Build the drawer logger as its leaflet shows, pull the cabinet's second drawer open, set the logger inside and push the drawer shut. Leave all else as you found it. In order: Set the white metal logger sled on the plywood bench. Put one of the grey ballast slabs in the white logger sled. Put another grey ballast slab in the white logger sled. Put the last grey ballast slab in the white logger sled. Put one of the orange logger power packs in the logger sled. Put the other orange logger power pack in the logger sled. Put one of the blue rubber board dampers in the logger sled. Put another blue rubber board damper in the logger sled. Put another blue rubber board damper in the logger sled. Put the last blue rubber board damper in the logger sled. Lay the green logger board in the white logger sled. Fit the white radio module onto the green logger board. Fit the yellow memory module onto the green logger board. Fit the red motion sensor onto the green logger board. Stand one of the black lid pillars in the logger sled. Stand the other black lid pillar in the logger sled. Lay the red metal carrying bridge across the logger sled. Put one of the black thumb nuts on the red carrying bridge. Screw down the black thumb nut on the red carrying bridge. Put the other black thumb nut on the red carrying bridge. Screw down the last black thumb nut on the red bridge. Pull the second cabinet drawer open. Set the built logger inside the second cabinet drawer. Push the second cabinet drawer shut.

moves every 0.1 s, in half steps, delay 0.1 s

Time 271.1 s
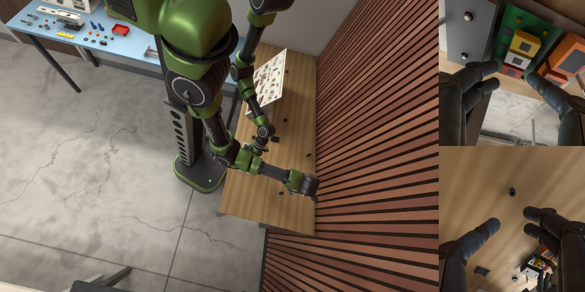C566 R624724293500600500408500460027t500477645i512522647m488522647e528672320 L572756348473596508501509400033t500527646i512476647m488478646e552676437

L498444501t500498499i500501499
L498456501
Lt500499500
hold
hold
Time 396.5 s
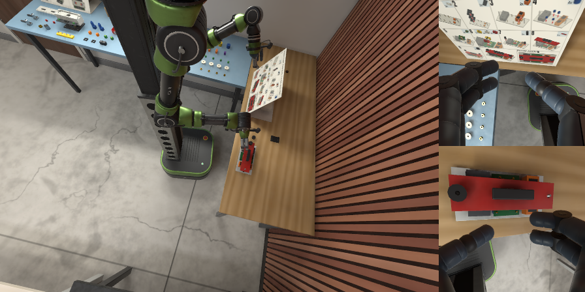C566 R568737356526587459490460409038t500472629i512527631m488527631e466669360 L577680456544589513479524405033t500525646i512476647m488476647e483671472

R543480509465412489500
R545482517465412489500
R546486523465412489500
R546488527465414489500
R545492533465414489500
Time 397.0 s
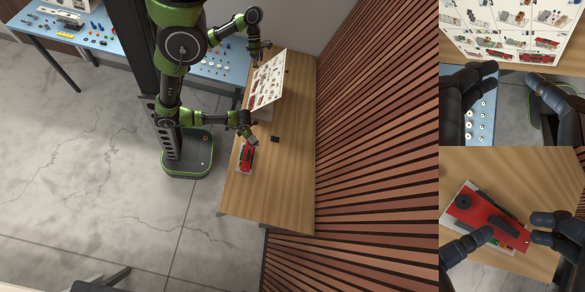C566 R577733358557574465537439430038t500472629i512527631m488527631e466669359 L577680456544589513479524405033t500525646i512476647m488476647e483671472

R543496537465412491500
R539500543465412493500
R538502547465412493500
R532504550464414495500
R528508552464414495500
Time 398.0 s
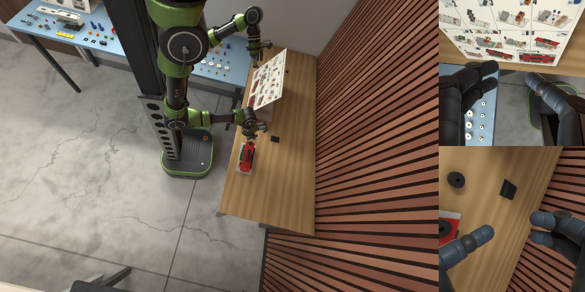C566 R592735378573564523553426541038t500472629i512527631m488527631e477671358 L577680456544589513479524405033t500525646i512476647m488476647e483671472

R503530542460414503500
R499532536458416505500
R494534533458416505500
R492534529456416507500
R492536523456416507500
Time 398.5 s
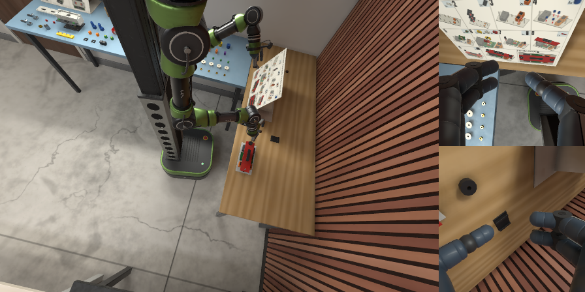C566 R592741386554574540521442579038t500472629i512527631m488527631e483672359 L578680456544589513479524405033t500525646i512476647m488476647e483671472

R491536515455418509500
R493534509453418510500
R494530500453420510500
R498526496451420512500
R501524490451422512500
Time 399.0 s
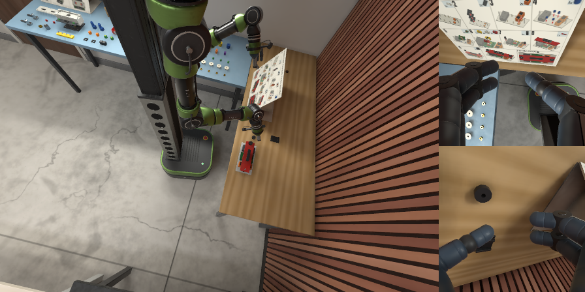C566 R590750389523591535468473591038t500472629i512527631m488527631e492672361 L578680456544589513479524405033t500525646i512476647m488476647e483671472

R505520488449422512500
R507516485451426512500
R509514483455432511500
R507518485463448509500
R505522488472462506500
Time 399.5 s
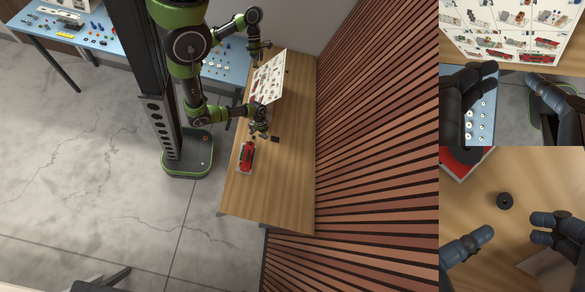C566 R591754386504599512430494571038t500472629i512527631m488527631e499671364 L578680456544589513479524405033t500525646i512476647m488476647e483671472

R501518492484478503500
hold
R498504498
hold
hold
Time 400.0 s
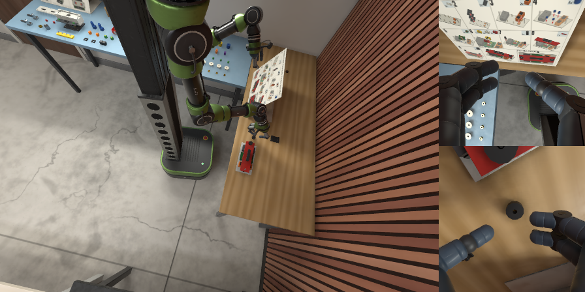C566 R591757384500600500419500558038t500472629i512527631m488527631e502671365 L577680456544589513479524405033t500525646i512476647m488476647e483671472

R496518498
R492536497
R490546497
R492544499
R494538498
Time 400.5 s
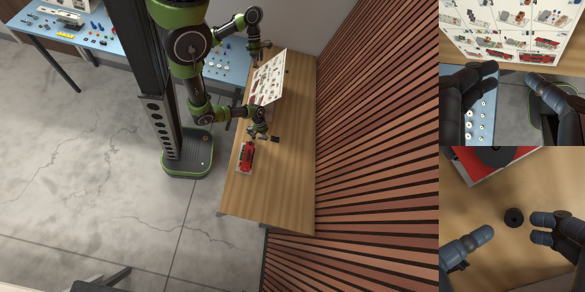C566 R591763384500600500419500558038t500472629i512527631m488527631e503671366 L577680456544589513479524405033t500525646i512476647m488476647e483671472

R494534498
R496524498
hold
hold
hold
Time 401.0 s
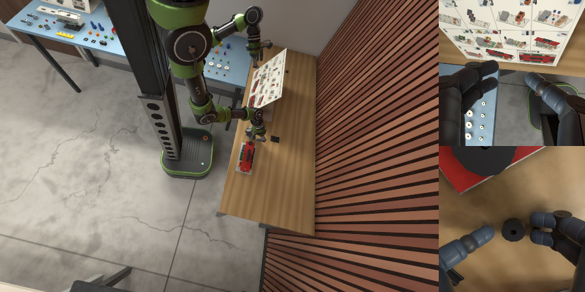C566 R590768383500600500419500558038t500472629i512527631m488527631e505670366 L577680456544589513479524405033t500525646i512476647m488476647e483671472

hold
Rt500503501i500496500m500496500
Rt500511501i500488500m500488500
Rt500511501i500488500m500488500
Rt500511500i500489500m500489500
Rt500502499i500498499m500498499
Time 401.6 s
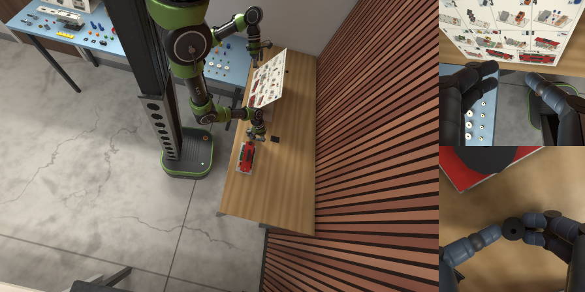C566 R591767384501600500419501558019t500481629i512517631m488517631e505670366 L578680456544589513479524405033t500525646i512476647m488476647e483671472

R494502498t500502498i500498498m500499498
Rt500503497i500498497m500498497
Rm500498498
Rt500504499i500497499m500497499
hold
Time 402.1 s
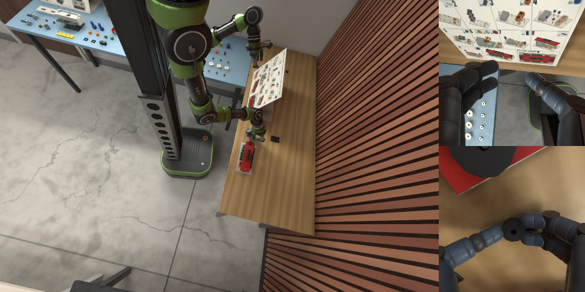C566 R590768383500600500419500558017t500483628i512516630m488516630e505670366 L578680456544589513479524405033t500525646i512476647m488476647e483671472

hold
R498490500i500496499
R498480500
R500466500
R500460500
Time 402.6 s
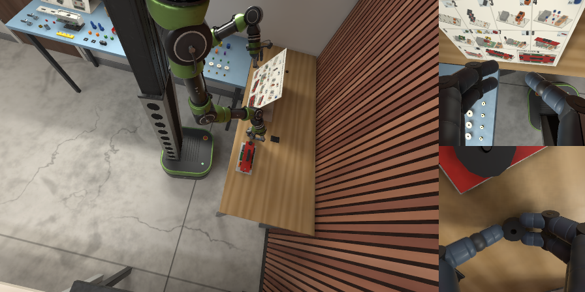C566 R590765383500600500419500558017t500483629i512516630m488516630e504671366 L578680456544589513479524405033t500525646i512476647m488476647e483671472

R500468500
hold
R498492500
hold
hold
hold
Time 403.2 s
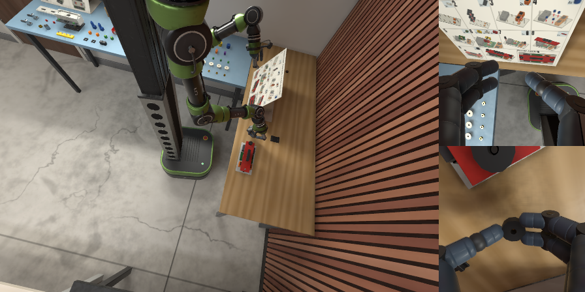C566 R590761383500600500419500558017t500483629i512516630m488516630e502671365 L578680456544589513479524405033t500525646i512476647m488476647e483671472

R493480486500502500500
R488460471
R480428447500504500500
R472408426500506500500
R464408398500508500500
R454424373500510500500
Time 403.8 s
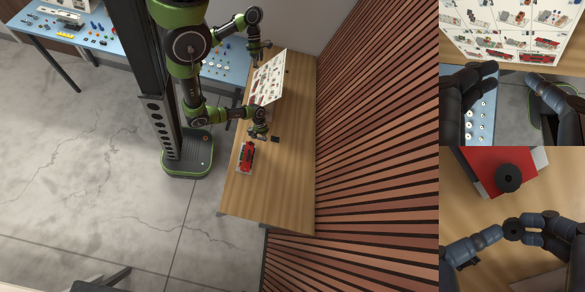C566 R587750375500600500420500560017t500483629i512516630m488516630e492672361 L578680456544589513479524405033t500525646i512476647m488476647e483671472

R447448354500510500500
R444466344500510500500
R442484340498512500500
R442502344498512500500
R446534362498510500500
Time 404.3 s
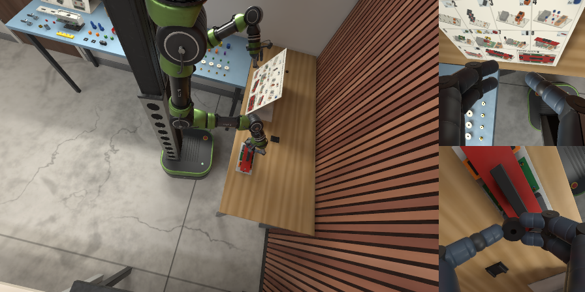C566 R579742349500600501424499565017t500483629i512516630m488516630e480671360 L577680456544589513479524405033t500525646i512476647m488476647e483671472

R455560385498508500500
R468570418498506500500
R480562445
R488540471
R493520486
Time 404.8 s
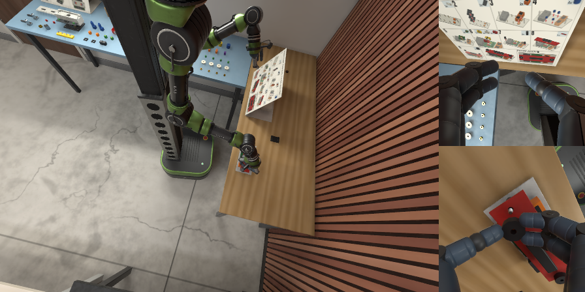C566 R570752326500600501428499569017t500483629i512516630m488516630e479671364 L577680456544589513479524405033t500525646i512476647m488476647e483671472

hold
hold
hold
R500502502496500504500
R502506504495500508500
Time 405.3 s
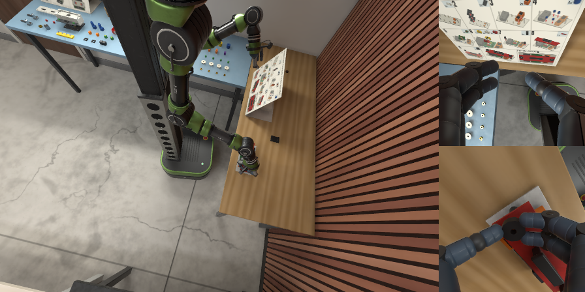C566 R570754325500600500428500569017t500483629i512516630m488516630e480671364 L577680456544589513479524405033t500525646i512476647m488476647e483671472

hold
hold
hold
hold
hold
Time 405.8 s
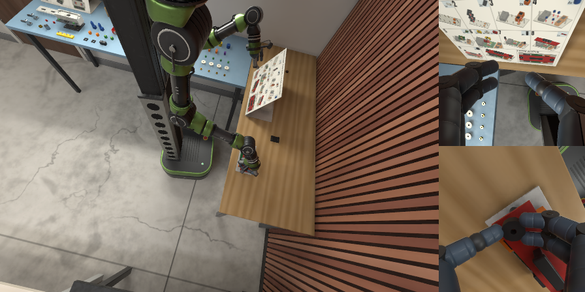C566 R570755325496600498428499569017t500483629i512516630m488516630e482672363 L577680456544589513479524405033t500525646i512476647m488476647e483671472

hold
hold
R496498502
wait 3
R498500502
R500500504
hold
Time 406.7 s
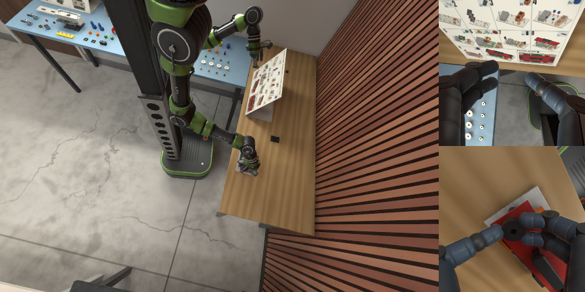C566 R570755326496600498428498569017t500483629i512516630m488516630e481672363 L577680456544589513479524405033t500525646i512476647m488476647e483671472

hold
hold
hold
R498502500502500498500i500496497m500498500
R498504500
R498506500
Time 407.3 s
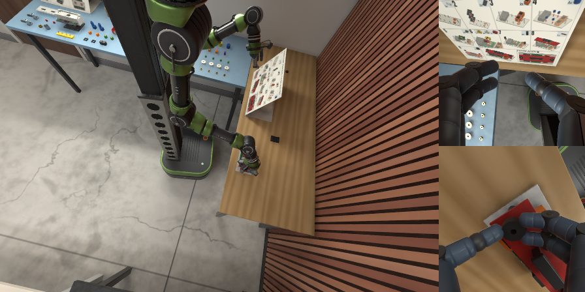C566 R570755326497600499428498569017t500483629i512516630m488516630e481672363 L578680456544589513479524405033t500525646i512476647m488476647e483671472

R500506500t500502499i500498499m500499500
hold
hold
Ri500497499
R500498500t500503499i500496498m500498499
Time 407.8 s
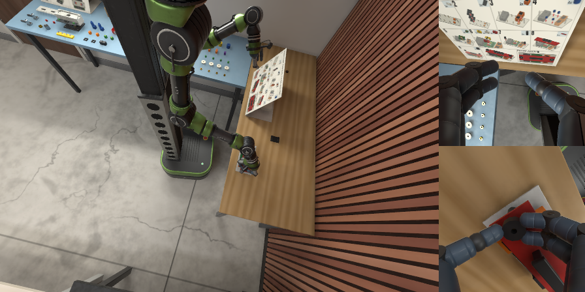C566 R570756326497600499428499569017t500483629i512517630m488517631e482672363 L577680456544589513479524405033t500525646i512476647m488476647e483671472

hold
Rt500503498i500495498m500497499
hold
R498498500500524500500t500505497i500494497m500496498
R496498500502560500500
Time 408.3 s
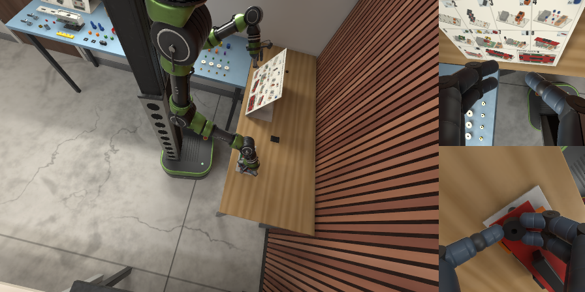C566 R570756326497600499428499570016t500483628i512517630m488516631e482672363 L577680456544589513479524405033t500525646i512476647m488476647e483671472

R496500498504598500500m500495498
R494500498504626498500
R494500498502642498500i500495498m500496499
R492500499502648498500
R492500499500650500500
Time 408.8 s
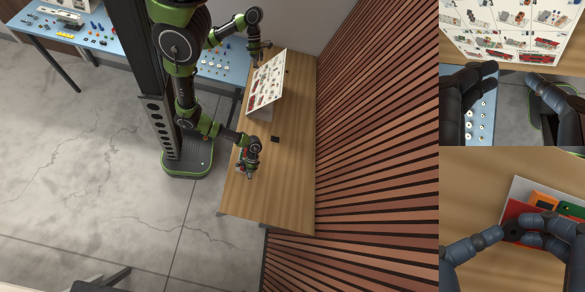C566 R570757326499600504493496600012t500485627i512514629m488514630e488672361 L578680456544589513479524405033t500525646i512476647m488476647e483671472

R492500499500652500500t500504499m500496498
R492500501500652502500
R492500501500650504500
R494500502500650504500i500496499
R494500502500650504500
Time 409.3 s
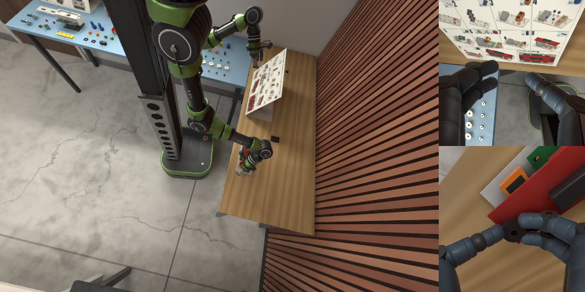C566 R569756326504600502588495547014t500484628i512515630m488516630e504671356 L578680456544589513479524405033t500525646i512476647m488476647e483671472

R494500502500650502500
R494500502500650502500
R496500504502650502500
R496500504502650502500
R496500504502652500500
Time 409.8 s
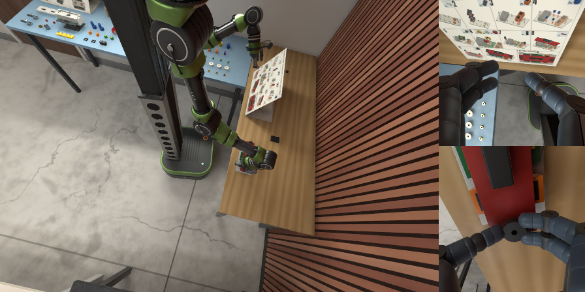C566 R569756326503600497585496447015t500484628i512515630m488516630e509670352 L578680456544589513479524405033t500525646i512476647m488476647e483671472

R496500502502652500500m500493496
R496500502502652500500
R498500502502652500500
R498500502502652498500
R498500502500652498500
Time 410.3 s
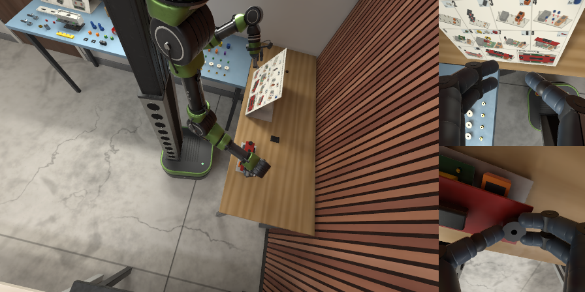C566 R570756327498600496497496400015t500484628i512515630m488515630e500671354 L578680456544589513479524405033t500525646i512476647m488476647e483671472

R498500500500654498500
R498500500500654498500
R498502500498654498500
R496502500498652496500
R496502500498644496500
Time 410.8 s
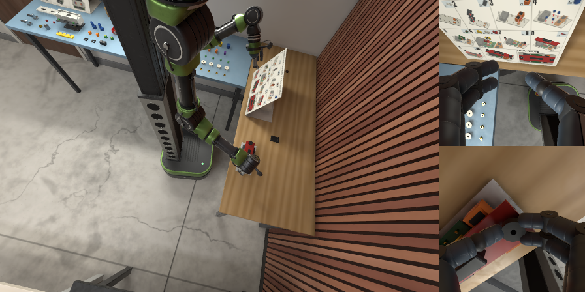C566 R570757326494600498417494444015t500483628i512515630m488515630e490672360 L577680456544589513479524405033t500525646i512476647m488476647e483671472

R496502498498634496500
R498500498498606494500t500503499i500498500m500498499
R498500500496566494500t500501500i500501500m500501500
Rt500499500i500502500m500502500
Rt500498500i500503500m500503500
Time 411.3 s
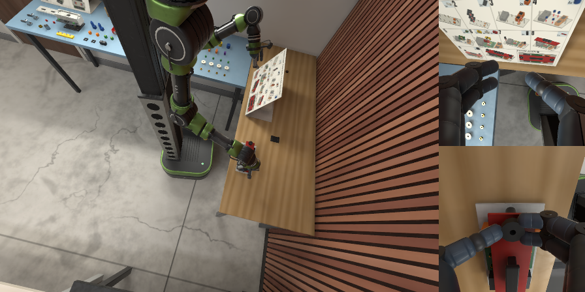C566 R570757326495600502401495516016t500482629i512515630m488515630e482672364 L577680456544589513479524405033t500525646i512476647m488476647e483671472

Rt500496500i500504500m500504500
Rt500495500i500507500m500506500
Rt500495500
Rt500495501m500504501
Rt500496501
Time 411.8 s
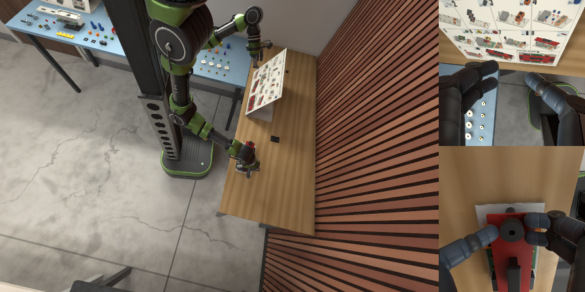C566 R570757326496600501402496519030t500476629i512522630m488522630e481671364 L577680456544589513479524405033t500525646i512476647m488476647e483671472

Rt500497501i500501501
R498498500500482500500
R498494500500448500500
R500490502502412500500
R500490502502380500500t500501501
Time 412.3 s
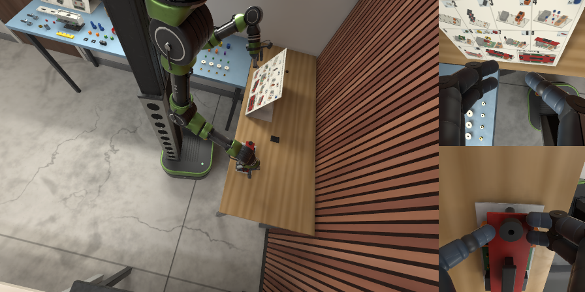C566 R569756326495600500400495497033t500473630i512524631m488523631e482672364 L577680456544589513479524405033t500525646i512476647m488476647e483671472

R500490502502360498500t500503500
R500492502502350498500
R500494502502346498500
R498496502502346498500
R498498502502344500500
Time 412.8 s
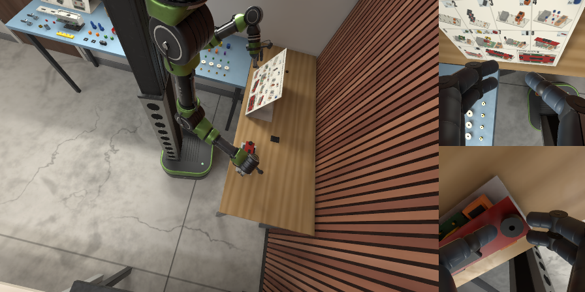C566 R570755327498600495449495414031t500476630i512524631m488523631e493672358 L578680456544589513479524405033t500525646i512476647m488476647e483671472

R496498502502344500500
R496498502502344502500
R494496500502346502500
R494496498502346504500
R494496498500346504500
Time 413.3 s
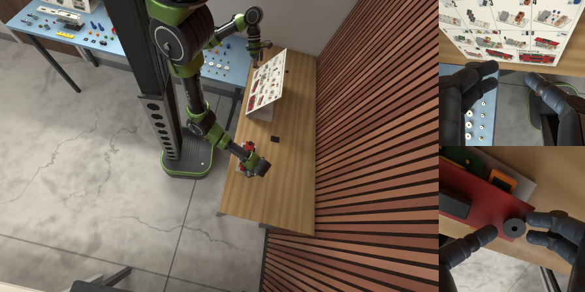C566 R569755327503600496542495410030t500476630i512524631m488523631e502671353 L578680456544589513479524405033t500525646i512476647m488476647e483671472

R496496498500346504500
R496498500498346502500
R498496498498346502500
R498498498498346502500
R498496498498344502500
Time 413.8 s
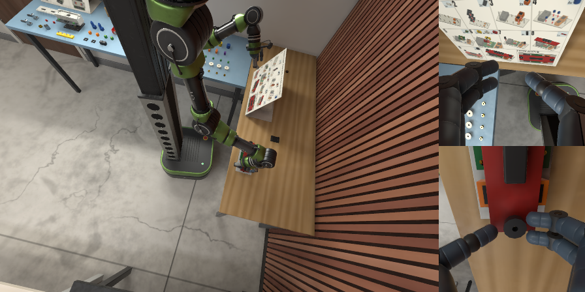C566 R569755326505600500600495504030t500476630i512524631m488523631e507670354 L578680456544589513479524405033t500525646i512476647m488476647e483671472

R498498498500344502500
R496498498500344500500
R498498498498346500500
R498498498498346500500
R500500500498346498500
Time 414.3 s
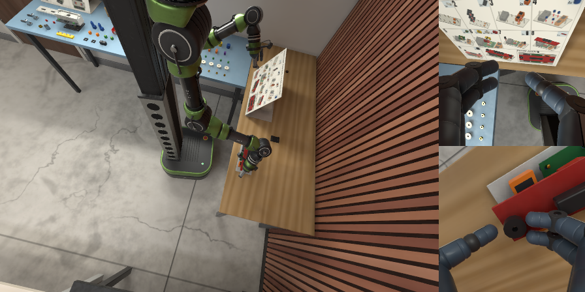C566 R569755326502600505543495590030t500476630i512523631m488523631e496672359 L577680456544589513479524405033t500525646i512476647m488476647e483671472

R500502502498344498500
R502504502498344496500
R502506504498350496500
R500506504500362496500
R502506504500384496500
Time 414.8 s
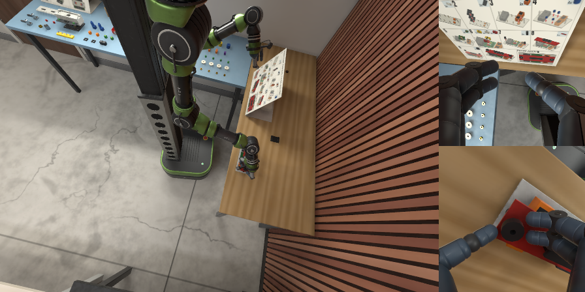C566 R569756326496600504443494582030t500476630i512523631m488523631e484672362 L577680456544589513479524405033t500525646i512476647m488476647e483671472

R502502500500422494500
hold
hold
hold
hold
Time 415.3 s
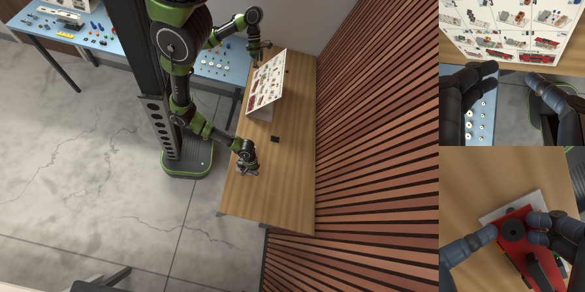C566 R570757326497600503419496558030t500476630i512523631m488523631e481672363 L578680456544589513479524405033t500525646i512476647m488476647e483671472

hold
R498498500498500500500
R498496498t500504500i500495500m500496500
Rt500512500i500488500m500488500
R498496498t500502499i500498499m500498499
Rt500502500i500497500m500498500
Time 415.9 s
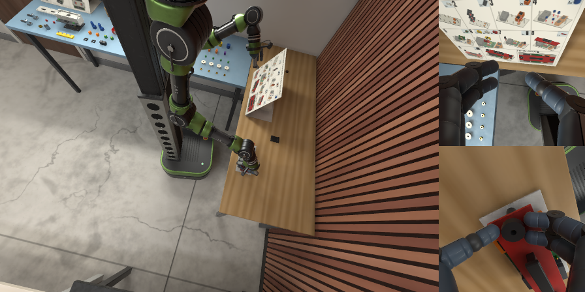C566 R570756326497600502419496558022t500480630i512519631m488519631e481671363 L577680456544589513479524405033t500525646i512476647m488476647e483671472

R498498500500506500500t500502499i500498499m500498499
R496498500500534500500t500506498i500495499m500495499
R496498500500568500500t500508497i500494498m500493498
R496500498500604500500t500507496m500493497
R496500498500630498500t500508496
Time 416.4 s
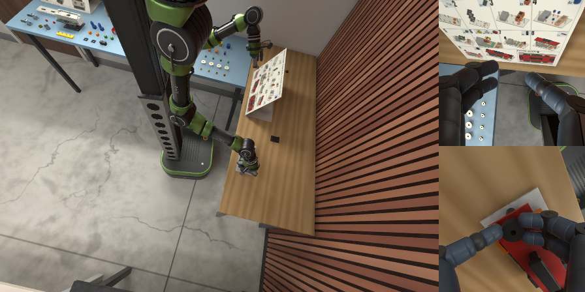C566 R570756326497600503433495574016t500482630i512514630m488517631e483672362 L578680456544589513479524405033t500525646i512476647m488476647e483671472

R496498498498646498500
R496498498498652498500
R496498498498654500500
R496498498498656502500
R494498498498656502500
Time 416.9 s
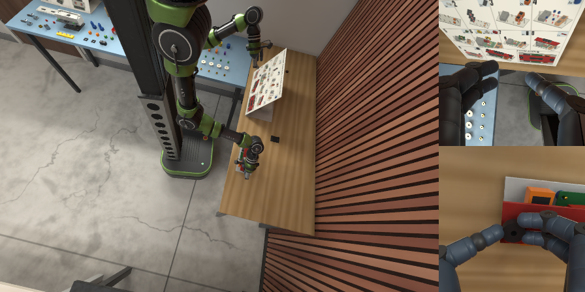C566 R569756326502600505526495596013t500485628i512514630m488517631e495672359 L577680456544589513479524405033t500525646i512476647m488476647e483671472

R496498498498656502500t500505498i500496498m500492497
R496498500500654502500
R496498500502654502500m500491496
R496498500502654502500
R496498498502656502500
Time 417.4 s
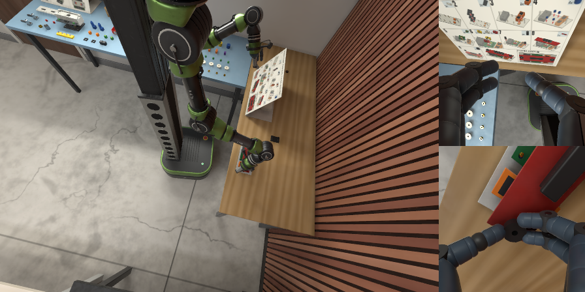C566 R569756326505600500597495523015t500485629i512515630m488518631e507670355 L578680456544589513479524405033t500525646i512476647m488476647e483671472

R496500498504656502500
R498500498504656500500
R496500498504656500500
R496500498502656500500
R496500498502656498500
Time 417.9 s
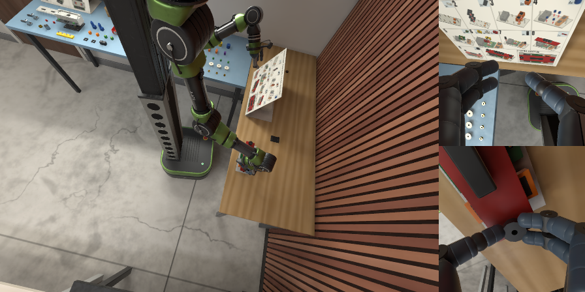C566 R570756327503600496574495433015t500484629i512515630m488518631e507670352 L578680456544589513479524405033t500525646i512476647m488476647e483671472

R498500498502658498500
R498500498502658496500
R500500498502658496500
R500500498502658496500
R500500498502658496500
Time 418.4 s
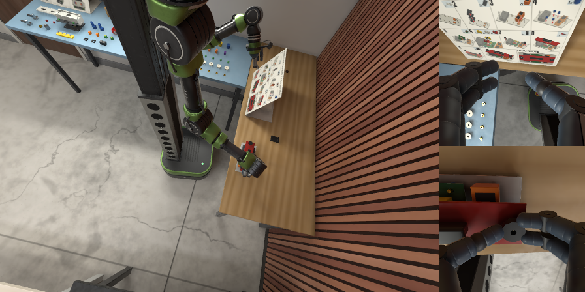C566 R570756326497600495476494403015t500483629i512514630m488516631e498671355 L578680456544589513479524405033t500525646i512476647m488476647e483671472

R500500498500656494500m500495498
R500498498500656494500m500497499
R498498498498646494500
R498500498498632494500
R500500498498600494500t500504498i500498499m500498499
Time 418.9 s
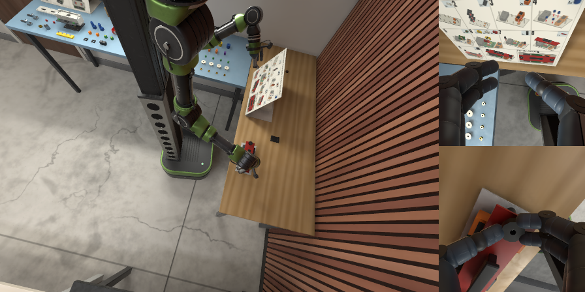C566 R570757326493600500402493483014t500483629i512513630m488514630e484672363 L578680456544589513479524405033t500525646i512476647m488476647e483671472

R500500498498560494500t500501500i500499500m500499500
Rt500499500i500501500m500501500
R500500500t500498500i500502500m500502500
Rt500497499i500504499m500503499
Rt500494500i500508500m500507500
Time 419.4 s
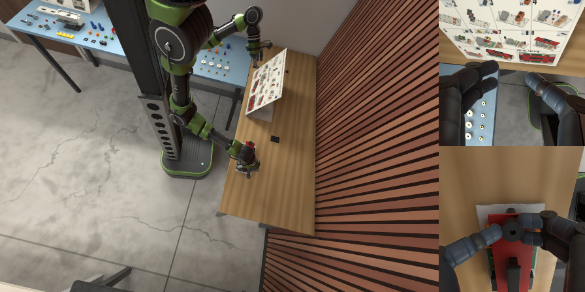C566 R570757326495600501402495518017t500481630i512515630m488516630e482672364 L577680456544589513479524405033t500525646i512476647m488476647e483671472

Rt500494500i500509500m500508500
Rt500496501m500505501
Rt500498500i500502500
hold
R498496500500478500500t500499500i500499501m500499500
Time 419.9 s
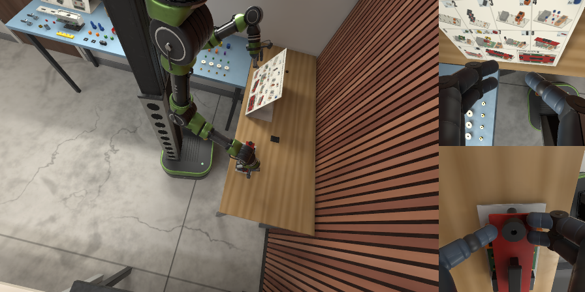C566 R570757326496600500402496518031t500475629i512524630m488524631e481672364 L577680456544589513479524405033t500525646i512476647m488476647e483671472

R498492500500446500500
R498488502500410500500t500501501
R498488502500380500500t500501500
R500490504502360498500
R502492502502348498500
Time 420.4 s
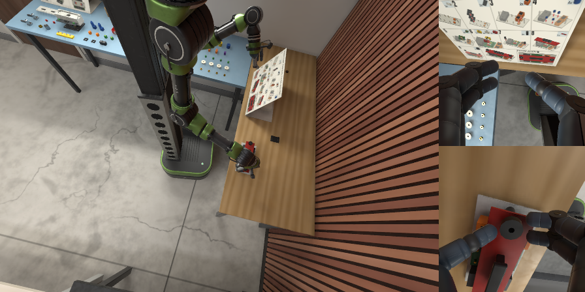C566 R569755326495600498405494469030t500476630i512523631m488523631e485672363 L577680456544589513479524405033t500525646i512476647m488476647e483671472

R500496502502344498500
R500496502502344500500
R498498502502346500500
R496498502502346502500
R494498500502346504500
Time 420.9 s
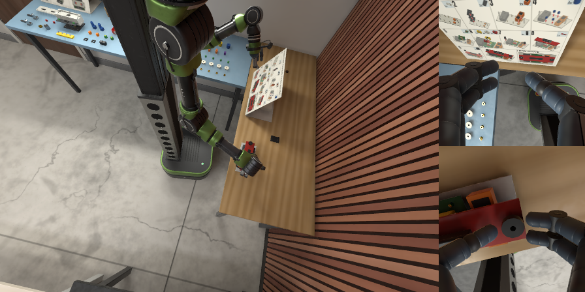C566 R570755326500600494481495402030t500476629i512523631m488523631e498671355 L578680456544589513479524405033t500525646i512476647m488476647e483671472

R494496500502344504500
R494496500500344504500
R494496500500344504500
R496498498498346504500
R496498498498346504500
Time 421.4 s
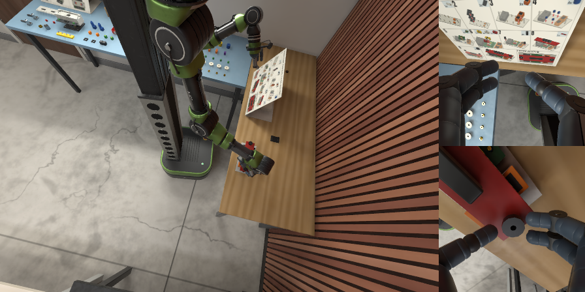C566 R569755326505600497571494429030t500476629i512523631m488523631e506670352 L578680456544589513479524405033t500525646i512476647m488476647e483671472

R498498498498346502500
R498496498500346502500
R498498498498346502500
R496498500498346502500
R496498500498344502500
